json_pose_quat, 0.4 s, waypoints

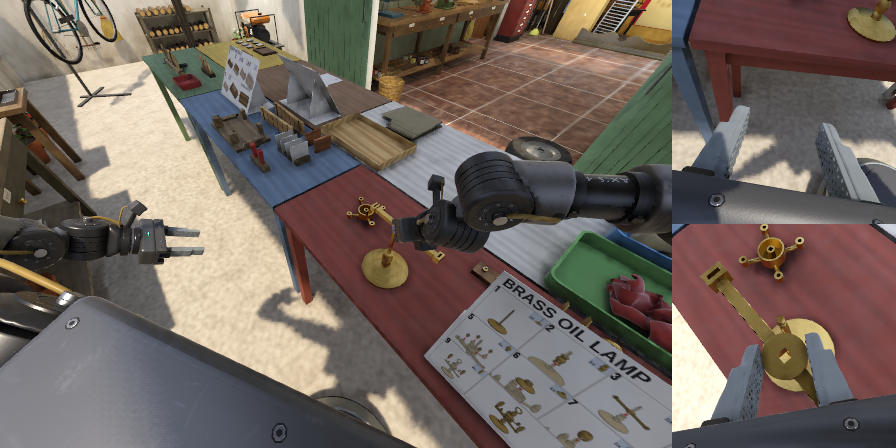R 542 11 253, 56 31 -77, 49 -87 0, 35. L 364 515 180, 63 -53 -57, -64 -77 0, 56. Base. Camera 124 29 706, 62 24 -75, 36 -93 0
{"right": {"position": [0.542, 0.011, 0.253], "rotation": [0.085, -0.909, -0.238, -0.330], "gripper": 0.035}, "left": {"position": [0.364, 0.515, 0.180], "rotation": [0.158, 0.833, -0.303, 0.436], "gripper": 0.056}, "base": [0.000, 0.000, 0.000]}

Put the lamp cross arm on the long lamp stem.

{"right": {"position": [0.578, 0.031, 0.251], "rotation": [0.086, -0.909, -0.238, -0.331], "gripper": 0.000}, "left": {"position": [0.363, 0.515, 0.180], "rotation": [0.154, 0.834, -0.302, 0.435]}, "base": [0.000, 0.000, 0.001]}
